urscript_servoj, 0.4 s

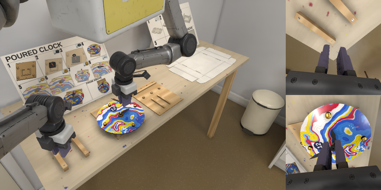R joints -21 21 -76 125 -16 -100 -2, 0 -27 94, 0 0 -100, -97 26 0, 12. L joints -48 56 -37 137 0 -69 -10, 19 271 95, 0 0 -100, -96 -29 0, 20. Torso joints 543. Base. Camera -399 448 624, 43 -65 -63, -83 -56 1
servoj([-0.3741, 0.3709, -1.3215, 2.1895, -0.2771, -1.7384, -0.0273]) # right
rq_move(223) # right
servoj([-0.8461, 0.9742, -0.6404, 2.3986, -0.0081, -1.2094, -0.1666]) # left
rq_move(201) # left
set_torso([0.543])
set_base([0.000, 0.000, 0.0000])

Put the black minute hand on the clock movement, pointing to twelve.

servoj([-0.4571, 0.2676, -1.2173, 2.0875, -0.3425, -1.6751, 0.2172]) # right
rq_move(255) # right
servoj([-0.8452, 0.9730, -0.6409, 2.3986, -0.0081, -1.2096, -0.1673]) # left
